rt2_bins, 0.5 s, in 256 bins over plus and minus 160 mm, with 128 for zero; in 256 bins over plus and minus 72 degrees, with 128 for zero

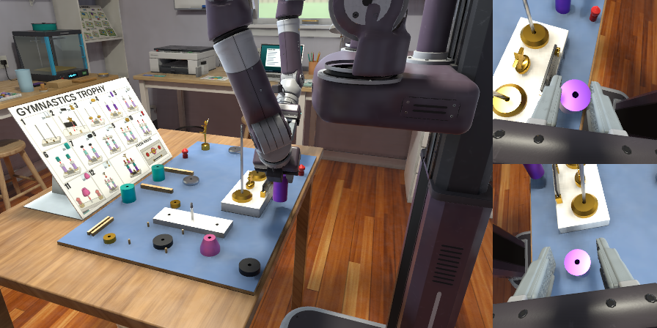R 283 -184 103, 0 71 -71, 100 0 0, 54. L 217 34 103, 6 -70 -71, -100 -8 0, 35. Base. Camera 40 790 471, 30 -86 -40, -94 -33 0

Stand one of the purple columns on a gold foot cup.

0 128 128 128 128 128 128 107 140 137 200 128 128 127 188 128 128 128
